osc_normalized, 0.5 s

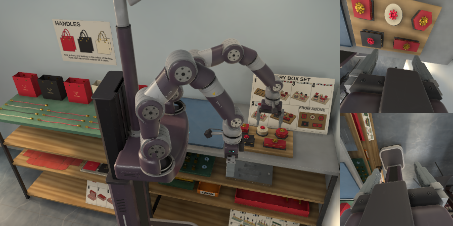R 330 -118 251, 0 0 -100, 0 -100 0, 94. L 526 287 159, 1 0 -100, 99 -17 1, 94. Base. Camera 283 -1033 1122, -15 81 -57, 99 15 -6

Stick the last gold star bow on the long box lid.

[0.000, 0.000, 0.000, 0.000, 0.000, 0.000, -1.00, -0.615, 0.124, 0.059, 0.003, 0.003, 0.014, -0.99, 0.000, 0.000, 0.000]
